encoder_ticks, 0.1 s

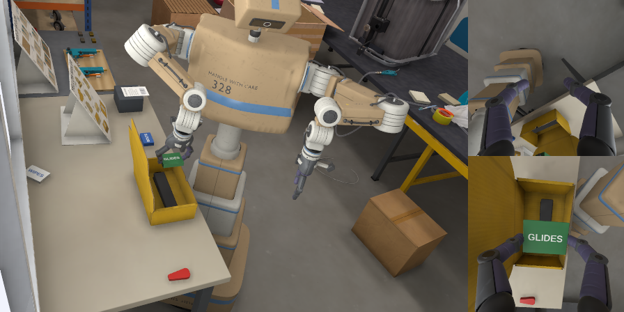R joints 113 6 -123 109 -62 26 63, 287 -163 991, -22 -16 -96, -57 82 -1, 67, tips 0 -43 146, 0 40 146. L joints 107 44 -100 127 -84 10 -8, 317 272 1038, 0 0 -100, 100 -2 0, 59, tips 0 38 146, 0 -37 146. Torso joints 584. Base. Camera 1370 32 1942, -78 1 -62, -16 96 21
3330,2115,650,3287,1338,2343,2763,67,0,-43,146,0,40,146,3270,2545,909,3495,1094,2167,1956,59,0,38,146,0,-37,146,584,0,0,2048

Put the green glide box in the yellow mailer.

3248,2083,622,3219,1360,2284,2764,52,0,-13,140,0,-3,132,3269,2545,909,3494,1094,2168,1955,59,0,38,146,0,-37,146,584,0,0,2048
